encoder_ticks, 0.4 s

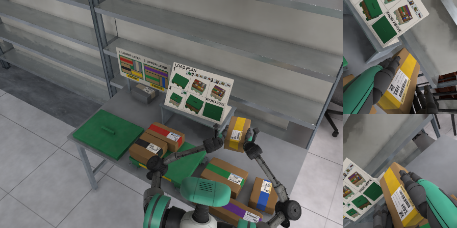R joints 100 37 -43 107 58 -80 134, 654 -49 363, 42 86 -28, 72 -51 -47, 30, tips 56 104 74, 26 144 96, 4 154 101, -18 146 96, -40 124 84. L joints 105 24 -54 104 45 -78 144, 647 -61 353, 43 -87 -25, -76 -50 41, 31, tips 56 -104 74, 27 -145 95, 4 -154 102, -18 -145 98, -40 -122 86. Torso joints 79. Base. Camera -528 -139 1643, 67 26 -70, 34 -94 -3
3189,2470,1556,3264,2703,1138,3570,30,56,104,74,26,144,96,4,154,101,-18,146,96,-40,124,84,3239,2319,1433,3235,2557,1156,3688,31,56,-104,74,27,-145,95,4,-154,102,-18,-145,98,-40,-122,86,79,0,0,2048

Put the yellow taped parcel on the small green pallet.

3171,2461,1564,3267,2718,1179,3565,15,56,104,75,26,138,103,6,146,110,-16,135,107,-38,114,94,3224,2312,1439,3238,2566,1199,3682,14,56,-104,75,26,-134,106,5,-139,115,-15,-133,108,-39,-118,91,80,-50,-48,2163
